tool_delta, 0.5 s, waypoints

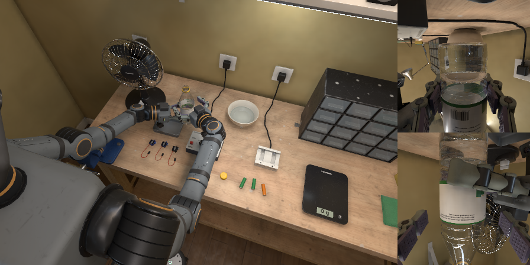R -50 796 703, -50 26 83, -85 0 -52, 106. L -36 852 703, 97 18 19, -19 0 98, 58. Camera 971, 0 82 57, 100 0 0

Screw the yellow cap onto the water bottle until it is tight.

R526500395491520489500 L499499500500500500491
